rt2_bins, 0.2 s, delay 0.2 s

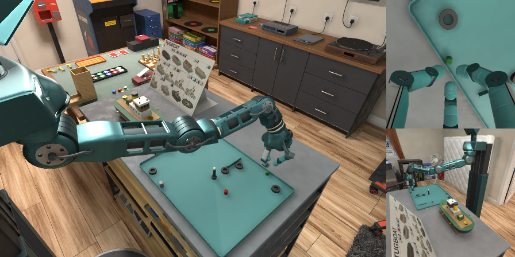R 676 -245 921, 0 0 -100, -48 88 0, 19, tips 0 -18 153, 15 9 153, -15 9 153. Base. Camera 42 -527 1586, 52 58 -63, 75 -67 0

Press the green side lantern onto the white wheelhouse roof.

0 128 128 121 128 128 128 223 128 128 128 128 128 128 128 128 128 128 128 128
